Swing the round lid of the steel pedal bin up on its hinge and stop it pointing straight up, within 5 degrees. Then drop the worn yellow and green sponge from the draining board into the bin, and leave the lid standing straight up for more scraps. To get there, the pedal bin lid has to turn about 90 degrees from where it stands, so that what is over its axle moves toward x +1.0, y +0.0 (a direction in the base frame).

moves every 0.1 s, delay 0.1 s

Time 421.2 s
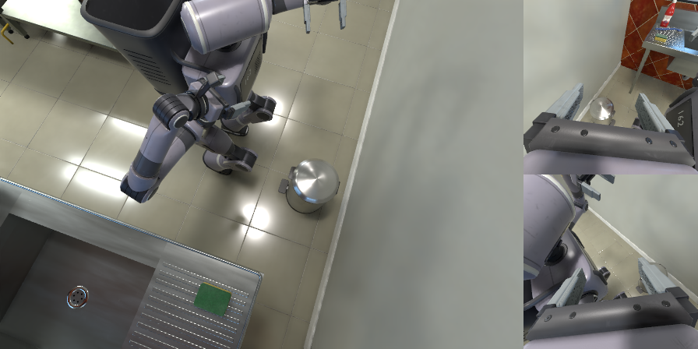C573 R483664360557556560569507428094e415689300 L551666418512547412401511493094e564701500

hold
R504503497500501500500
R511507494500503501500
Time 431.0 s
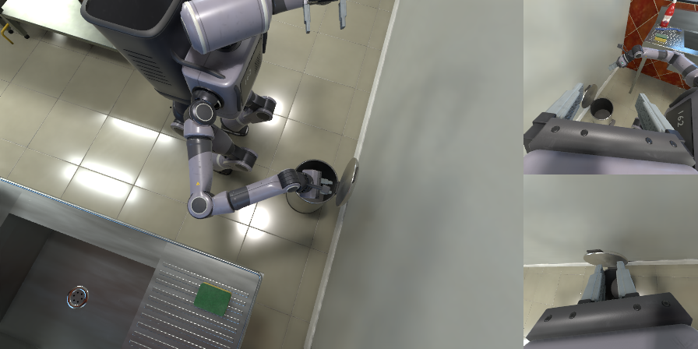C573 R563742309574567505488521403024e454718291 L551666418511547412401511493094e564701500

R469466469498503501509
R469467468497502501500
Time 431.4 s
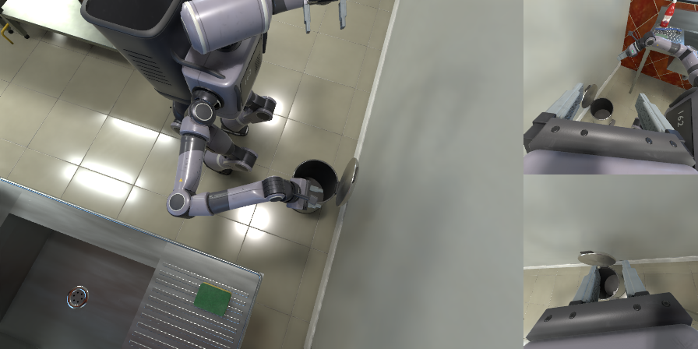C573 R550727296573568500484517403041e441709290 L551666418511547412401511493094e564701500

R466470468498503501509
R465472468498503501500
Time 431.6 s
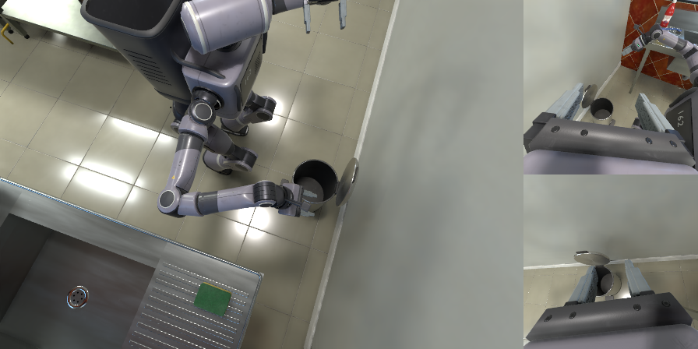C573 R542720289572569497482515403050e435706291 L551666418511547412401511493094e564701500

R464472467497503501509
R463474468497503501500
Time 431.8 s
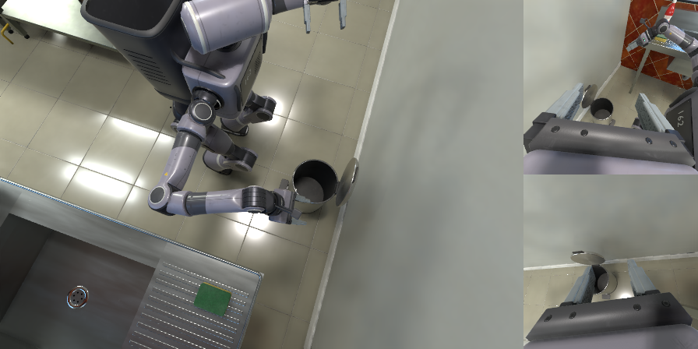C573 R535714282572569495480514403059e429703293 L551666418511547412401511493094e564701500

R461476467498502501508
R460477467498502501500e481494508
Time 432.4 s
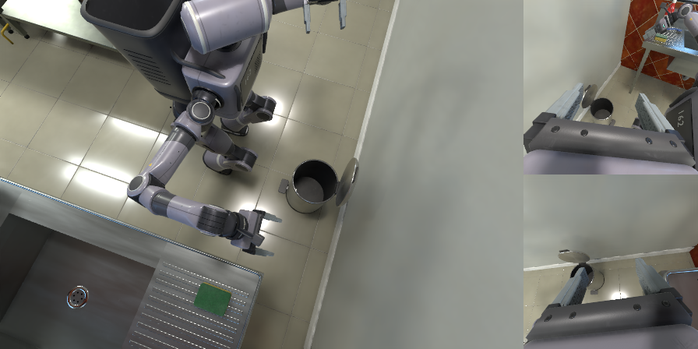C573 R509699262570570487474508404085e416697299 L551666418512547412401511493094e564701500

R456489469498503501500
R455492468498502501500
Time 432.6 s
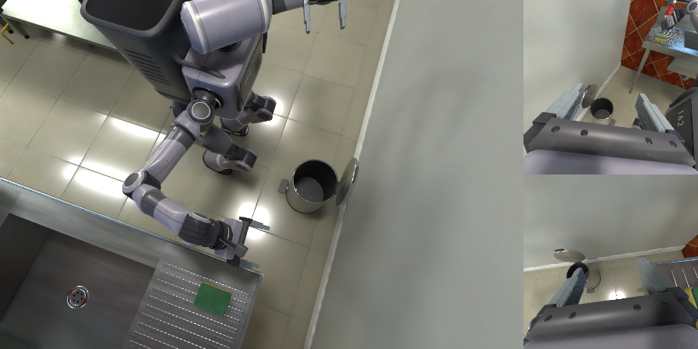C573 R499696256570570484472506404094e413696300 L551666418512547412401511493094e564701500

R454494468498502501500
R453497469497502501500e495501503
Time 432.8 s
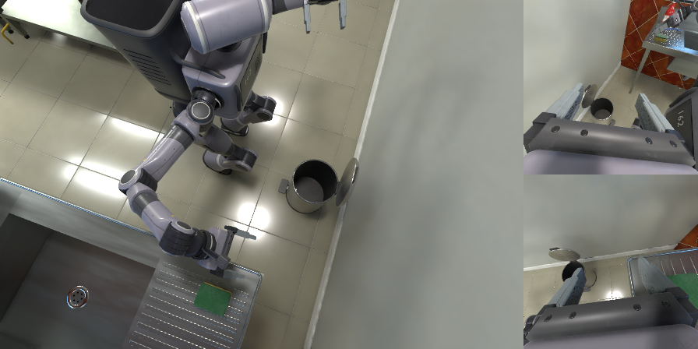C573 R490694249569570483471505405094e411696302 L551666418512547412401511493094e564701500

R454500470497503501500
R456502471498503501500
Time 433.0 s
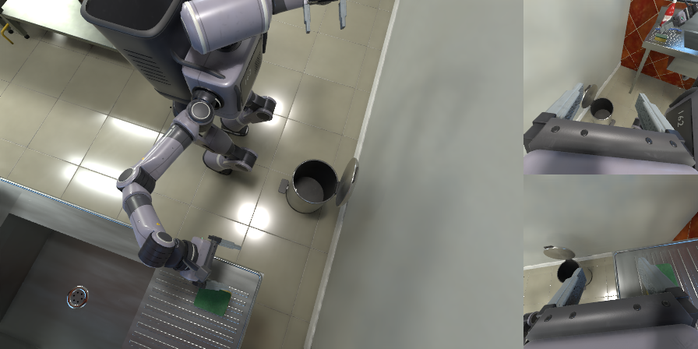C573 R479693243568570480470503405094e409696303 L551666418512547412401511493094e564701500

R458504473
R466505478499501501500
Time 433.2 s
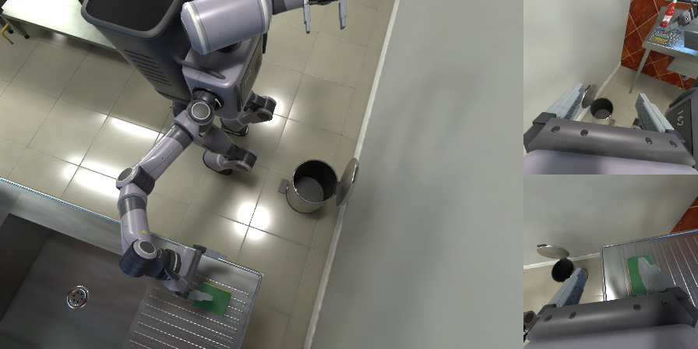C573 R469693236568570478468502405094e409696303 L551666418511547412401511493094e564701500

R475505483499501501500
R485504490499501501500
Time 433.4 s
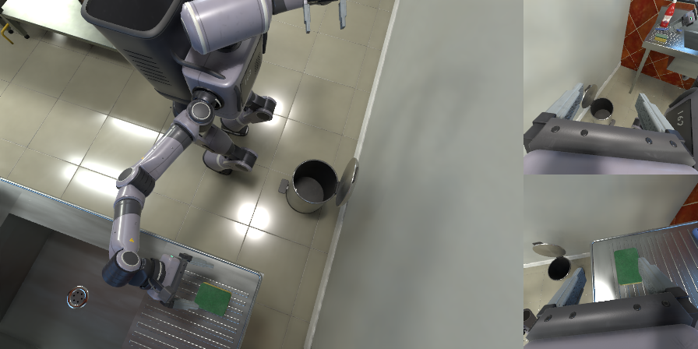C573 R462694232568570477467501406094e409695303 L551666418512547412401511493094e564701500

R491502494
R496501497
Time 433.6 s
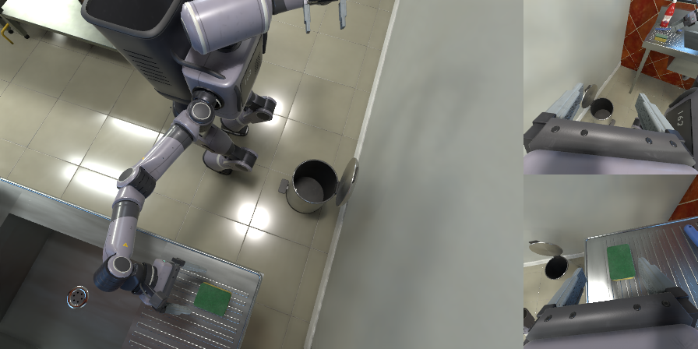C573 R458695229567570477467500406094e410695302 L551666418512547412401511493094e564701500

hold
hold
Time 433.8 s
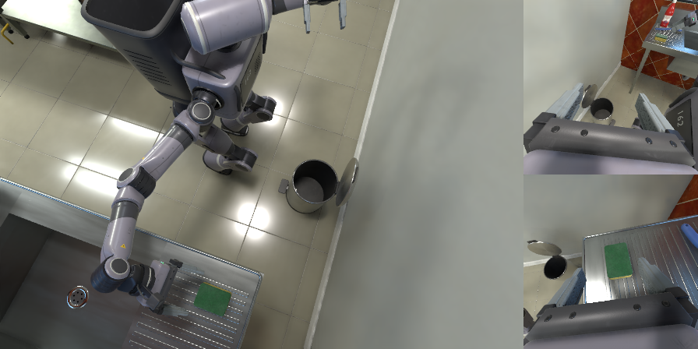C573 R457695229567570476466500406094e410695302 L551666418512547412401511493094e564701500

R500500500
R500501499
R504505496
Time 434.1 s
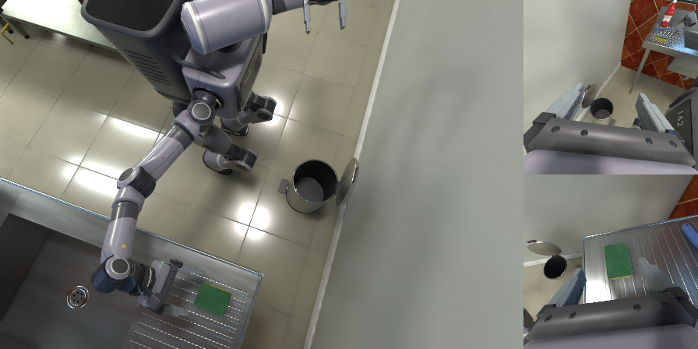C573 R457695229567571476466500406094e410695302 L551666418512547412401511493094e564701500

R508511493
R513518489
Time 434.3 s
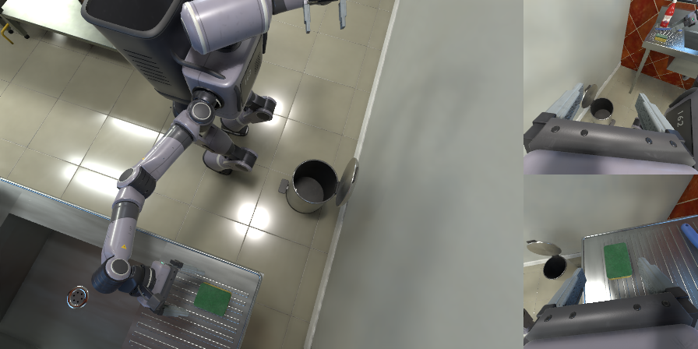C573 R457696228567571476466500406094e411695302 L551666418512547412401511493094e564701500

R515523487
R516525488
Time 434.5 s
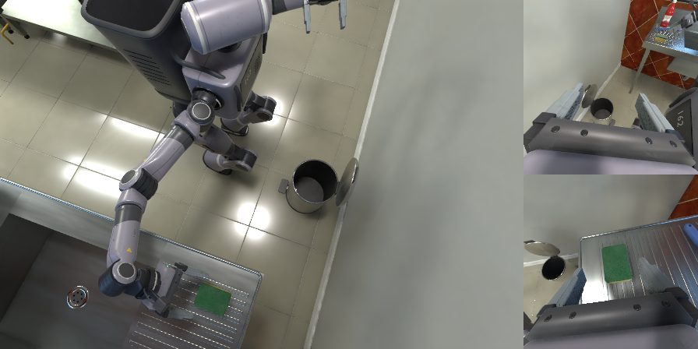C573 R460700226567571476466500406094e412696301 L551666418512547412401511493094e564701500

R515525490
R513525493
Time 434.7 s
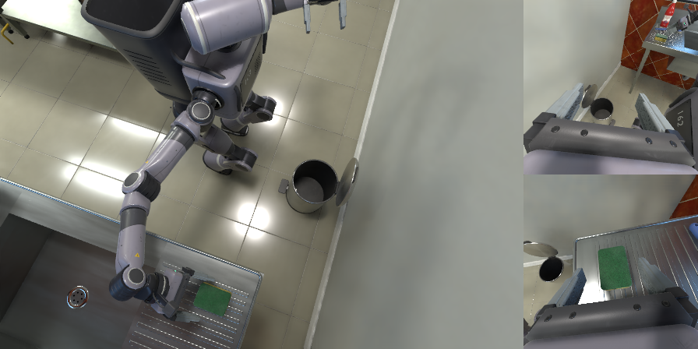C573 R463705223567571476466500406094e413697300 L551666418512547412401511493094e564701500

R511524495500500500476
R508520497
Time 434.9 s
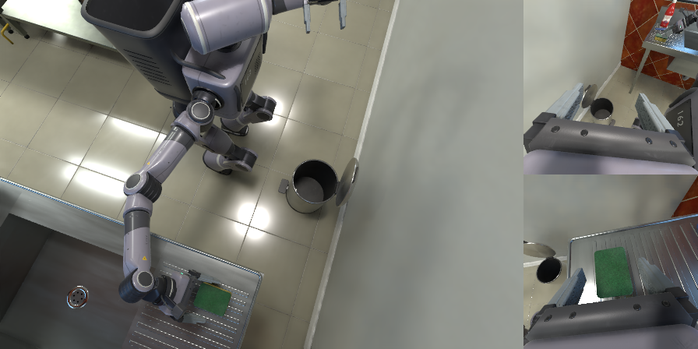C573 R466711221567571476466500406094e414698300 L551666418512547412401511493094e564701500

R505515498
R502508500
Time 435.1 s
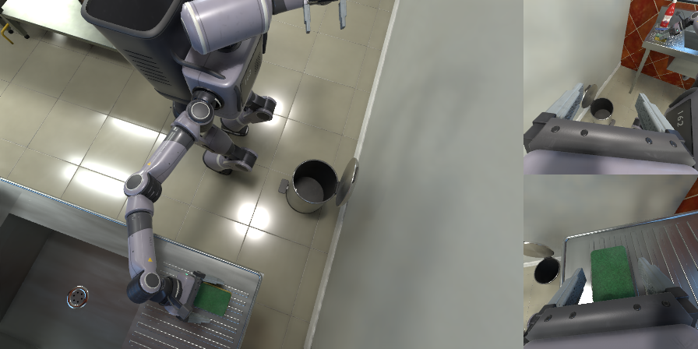C573 R468715220567571476466500406083e413699300 L551666418512547412401511493094e564701500

hold
hold
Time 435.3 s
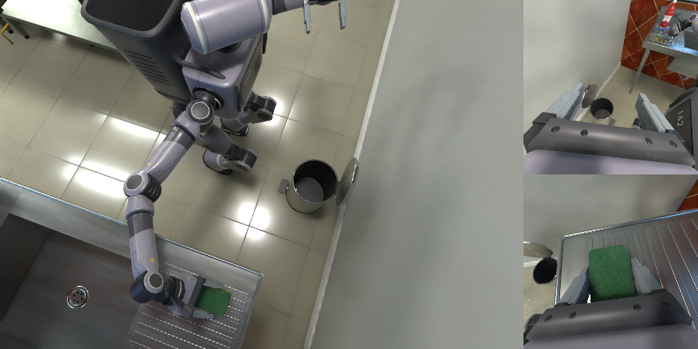C573 R469717220567571476466500406070e413699300 L551666418512547412401511493094e564701500

R500500499500500500468
hold
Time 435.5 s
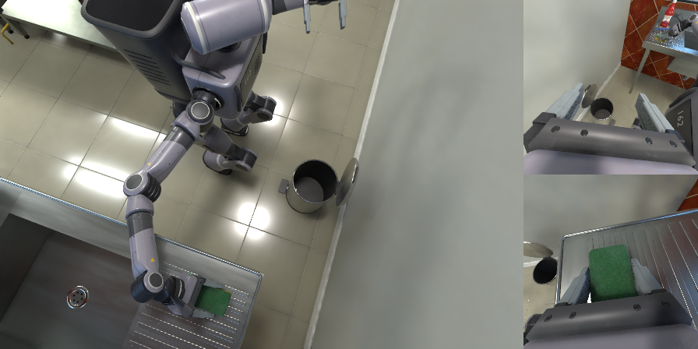C573 R469717220567571476466500406070e413699300 L551666418512547412401511493094e564701500

R500501500
hold
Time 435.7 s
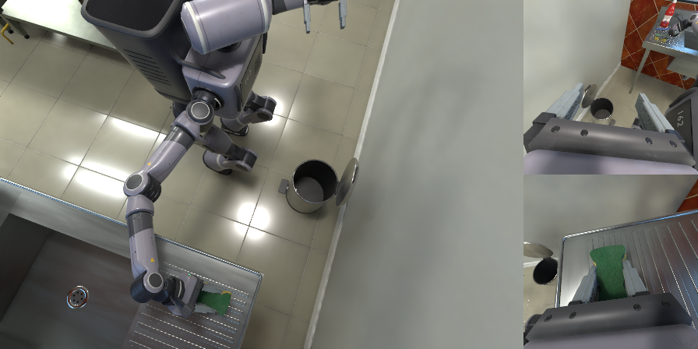C573 R469717220567570476466500406042e413699300 L551666418512547412401511493094e564701500

R500501500
R500495500500500501496
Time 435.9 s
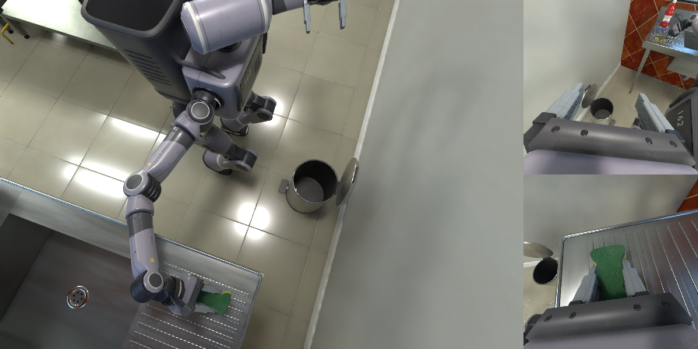C573 R469717220567570476466500406042e413699300 L551666418512547412401511493094e564701500

R500488500
R501479502
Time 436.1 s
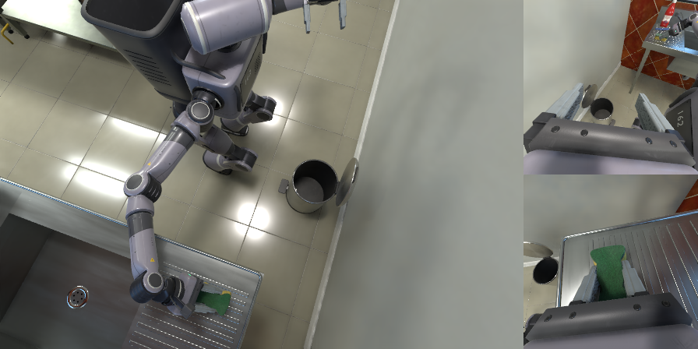C573 R469716220566571476466500406041e413699300 L551666418512547412401511493094e564701500

R503474505
R505471509
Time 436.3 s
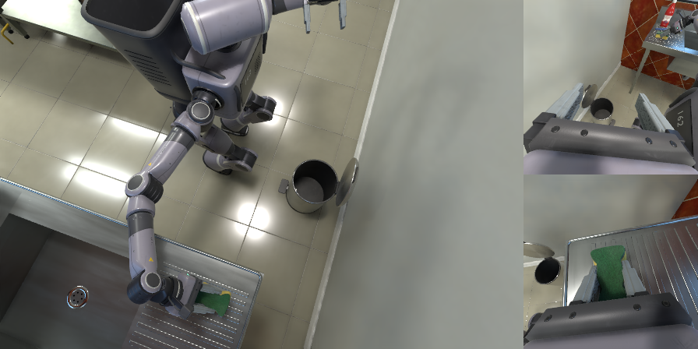C573 R469711221566571476466500406041e415699299 L551666418512547413401511493094e564701500

R507471512
R507477512
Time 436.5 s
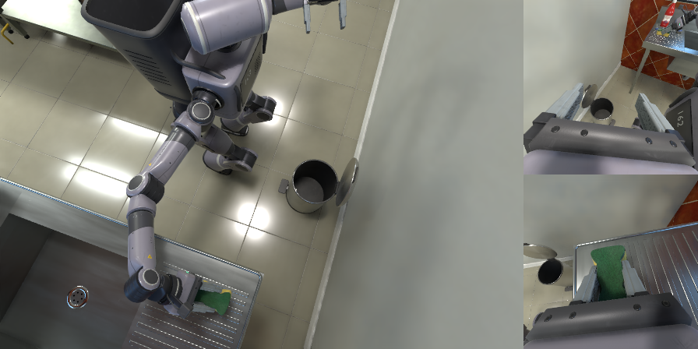C573 R470704223566571476466500406041e416698298 L551666418512547413401511493094e564701500

R506485511e501502499
R504492507
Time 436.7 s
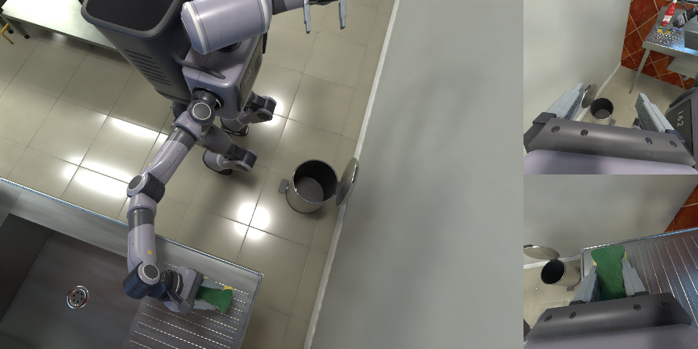C573 R472700226566571476466499406041e417697298 L551666418512547412401511493094e564701500

hold
hold
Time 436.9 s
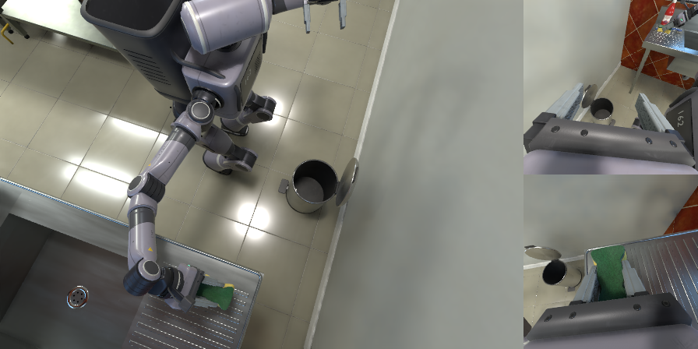C573 R472699227566571476466500406041e417698298 L551666418512547412401511493094e564701500

hold
R507498505501499500500
R517496511501497500500
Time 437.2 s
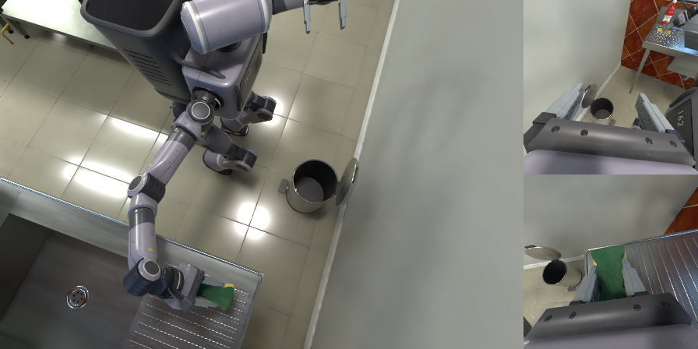C573 R472699227566571476466500406041e417698298 L551666418512547412401511493094e564701500

R528495517502495501500
R536496522503493501500
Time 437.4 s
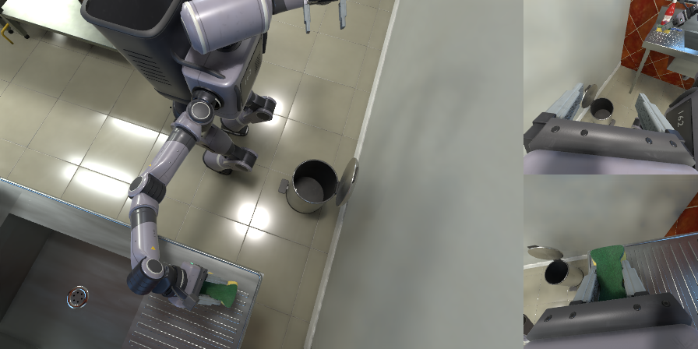C573 R476698229567571478468500405041e418698298 L551666418512547412401511493094e564701500

R542496527504491500500
R546497530504490499500
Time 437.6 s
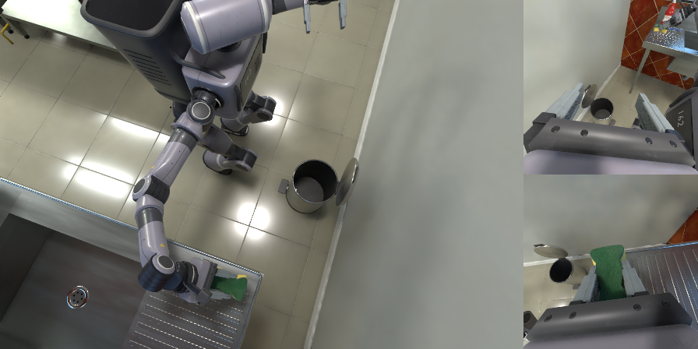C573 R483697233567572483473502404041e421699296 L551666418512547413401511493094e564701500

R548499532504491499500
R548502532503491500500
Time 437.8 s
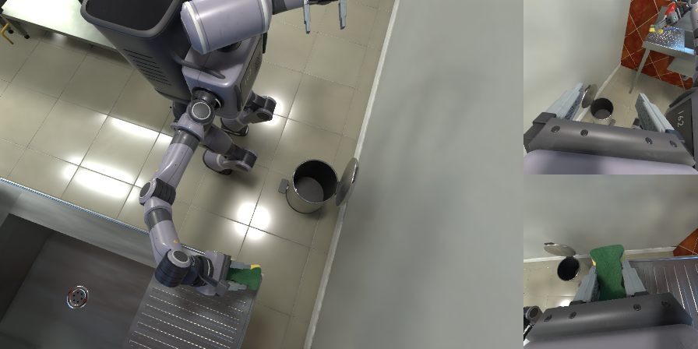C573 R493696240568572490480505402041e426700294 L551666418512547413401511493094e564701500

R546506532503490500500
R546509532503490500500
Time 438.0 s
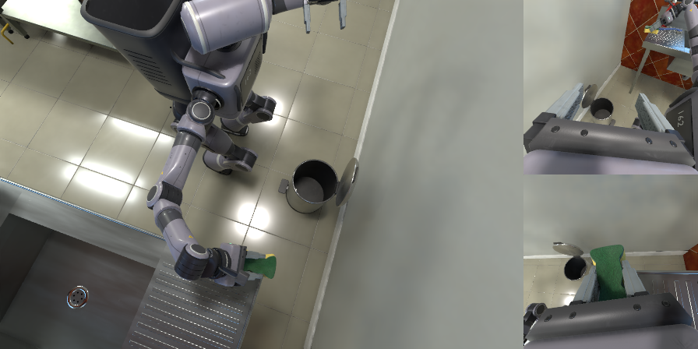C573 R504697246569573496486508401041e431702292 L551666418512547413401511493094e564701500

R545513532503491501500
R544517532502491501500
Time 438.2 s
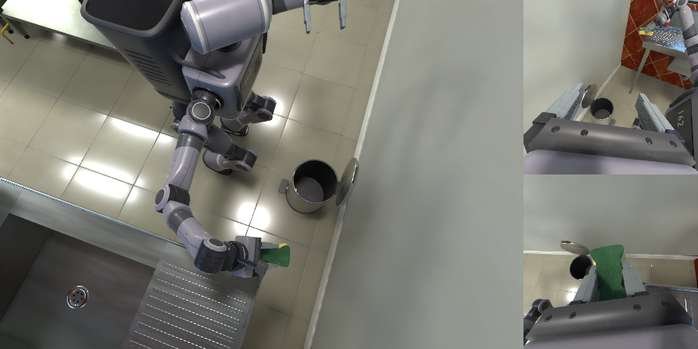C573 R513699253569573503494510401041e436704291 L551666418512547413401511493094e564701500

R542522531502492501500
R539526530502492501500
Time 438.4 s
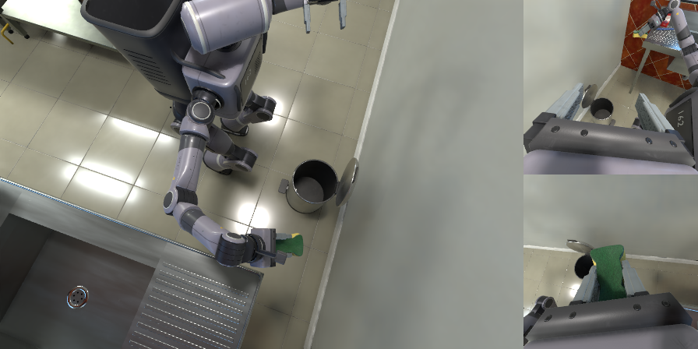C573 R523702260567573508500511401041e442706290 L551666418512547413401511493094e564701500

R538530530502492501500
R535533529501493501500
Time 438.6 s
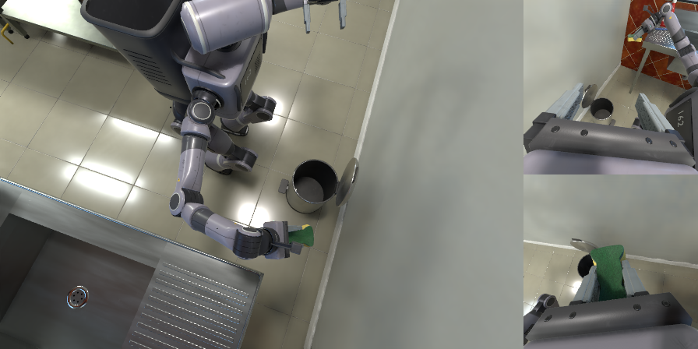C573 R532708266566574513506513401041e446709290 L551666418512547413401511493094e564701500

R532535528501493501500
R530537528501493501500e513510501
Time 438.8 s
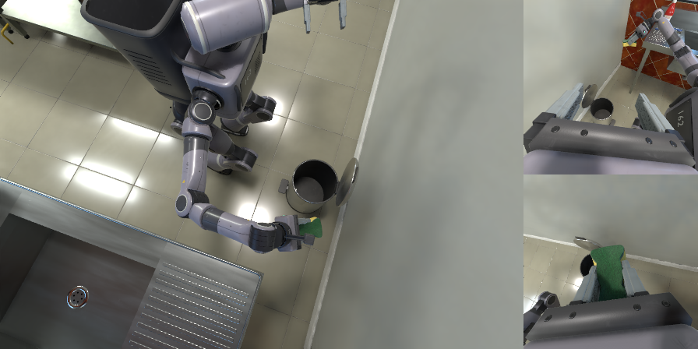C573 R540715272565574517511514402041e449711290 L551666418512547413401511493094e564701500

R527540527501494501500e510512502
R525541528501494500500
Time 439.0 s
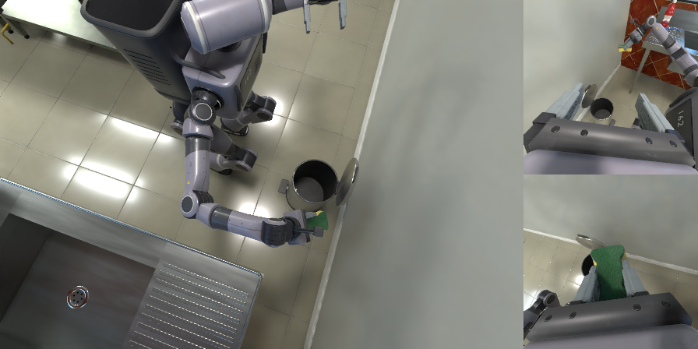C573 R546723278563575522516515402041e452714290 L551666418512547413401511493094e564701500

R523543528501494500500
R521543528501494499500
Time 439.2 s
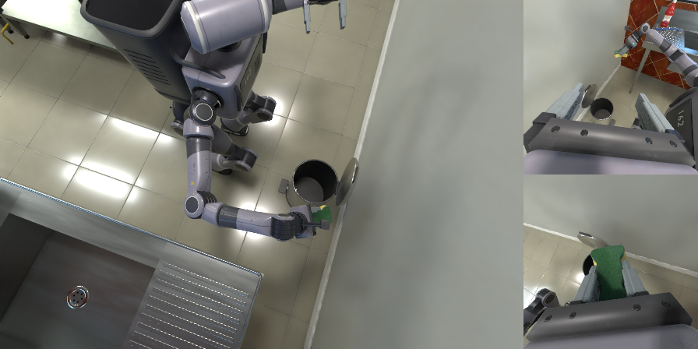C573 R552732284561575525520515403041e454717291 L551666418512547412401511493094e564701500

R519544529501495499500
R517544529501495499500
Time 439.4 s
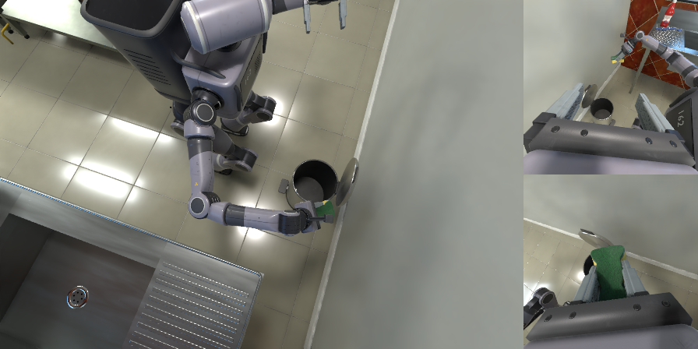C573 R557741290560575528525516404041e457721292 L551666418512547412401511493094e564701500

R516545530500495499500
R514545529500496498500
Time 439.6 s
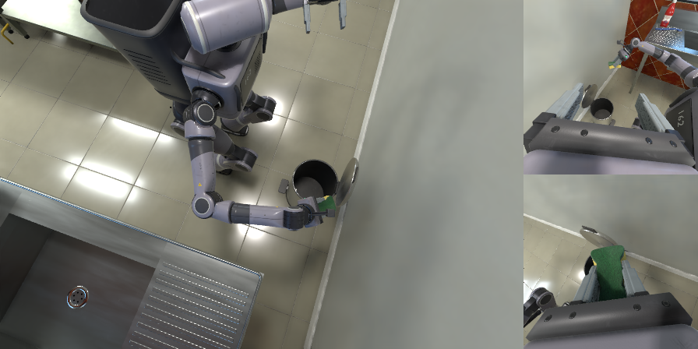C573 R560751296560574531528516405041e459725293 L551666418512547412401511493094e564701501

R512545530500496498500
R511545530500496498500
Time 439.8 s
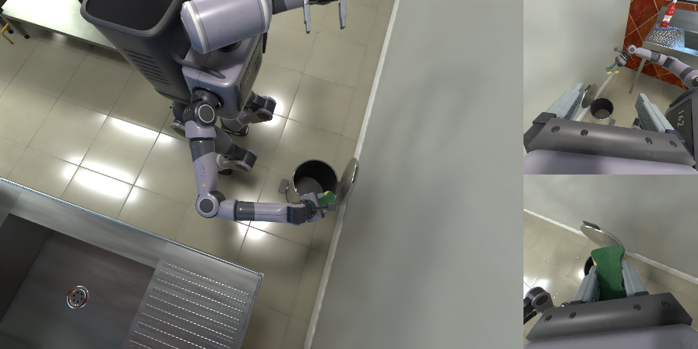C573 R564760303560573532531516406041e460729294 L551666418512547412401511493094e564701501

R511545530500497498500
R510545530499497497500
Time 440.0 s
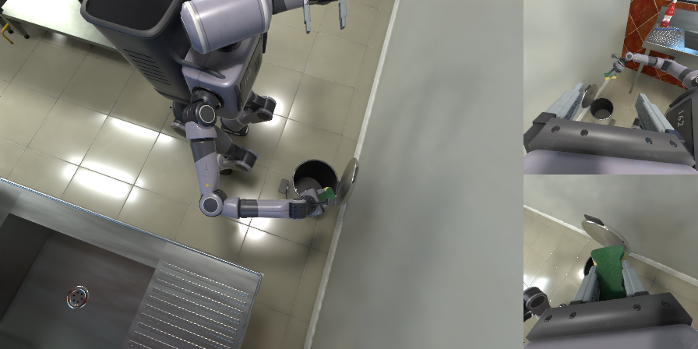C573 R566770309560573534535515407041e462734296 L551666418512547413401511493094e564701501

R508545530499497497500
R507545530499498498500
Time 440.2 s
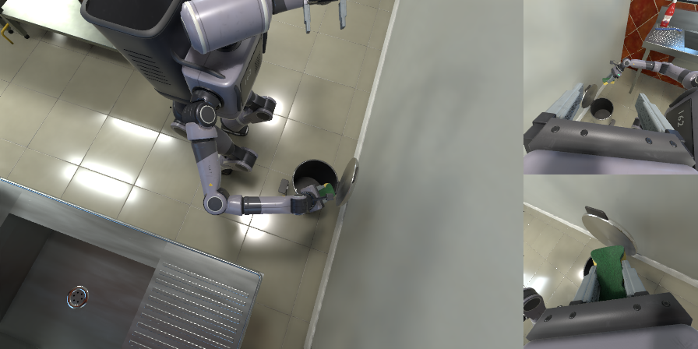C573 R569780316560572535537514408041e464739299 L551666418512547413401511493094e564701501

R507546530499498498500
R507546529498498498500
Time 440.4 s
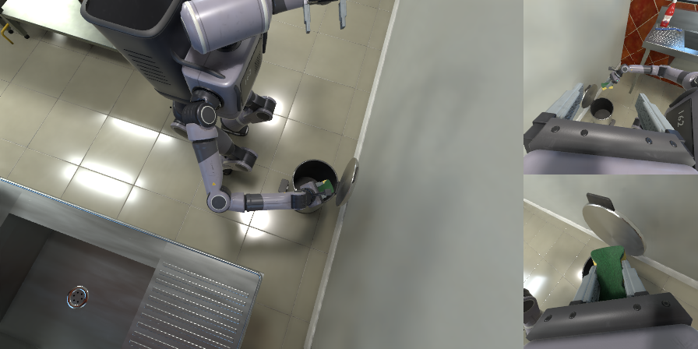C573 R570790322561571536539513409041e465743302 L551666418512547413401511493094e564701501

R506547527497498498500
R505548527497499499500
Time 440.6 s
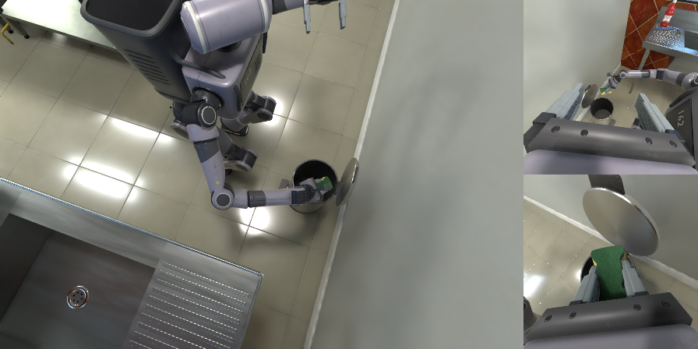C573 R572800328561570536541511409041e468748306 L551666418512547413401511493094e564701501

R505548525497500499500
R504550524497500499500
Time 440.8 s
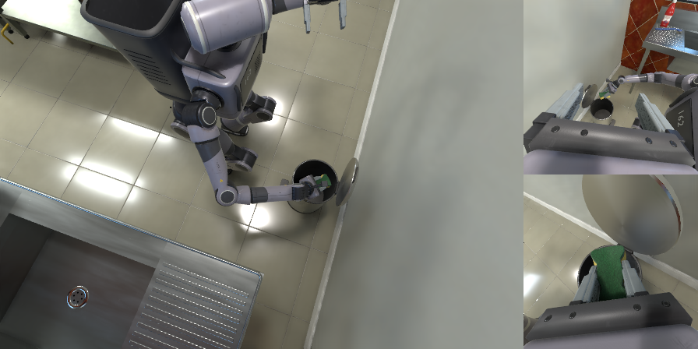C573 R573810334561571535542509410041e470753310 L551666418512547413401511493094e564701501

R504548522496500498500
R503545519496501499500
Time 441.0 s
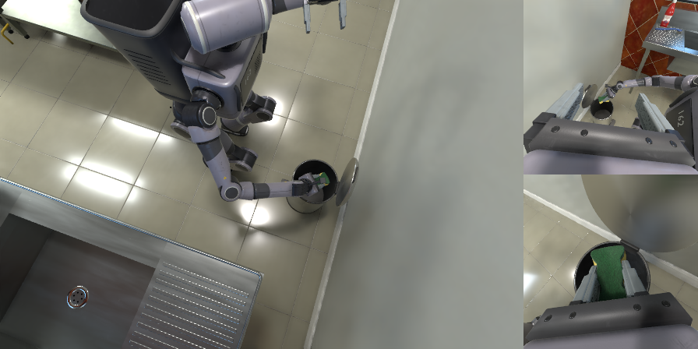C573 R574821339562571534542507410041e473757316 L551666418512547413401511493094e564701500

R503536514496502499500
R502527510497502499500
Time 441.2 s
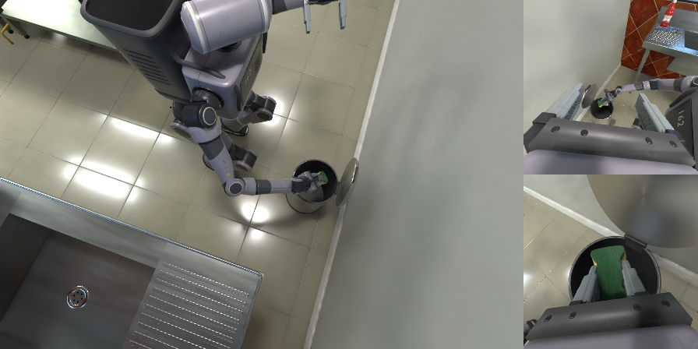C573 R575831344563571532542504409041e475761322 L551666418512547413401511493094e564701500

R501518506
R501511503499501500500
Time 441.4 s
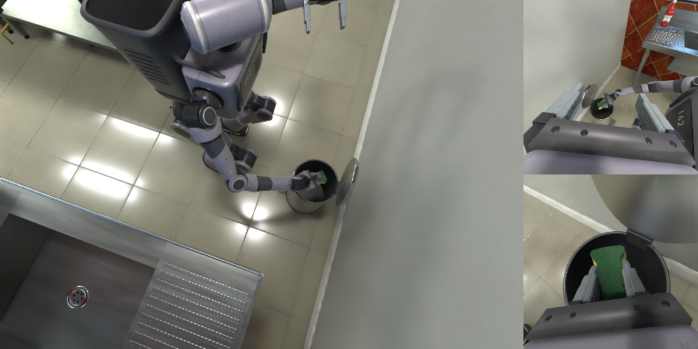C573 R575837346563572529541501409041e477763326 L551666418512547413401511493094e564701500

hold
hold
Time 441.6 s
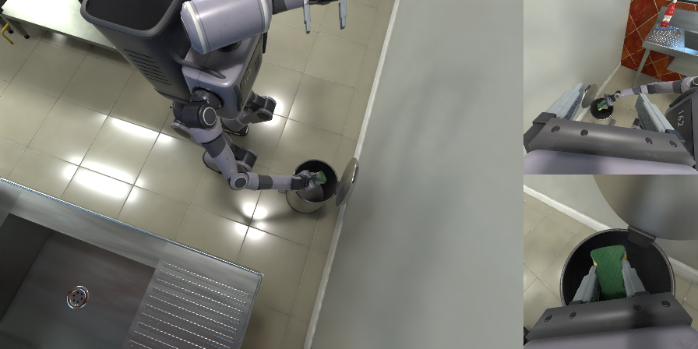C573 R575840347564572528540500408041e478764328 L551666418512547413401511493094e564701501

hold
hold
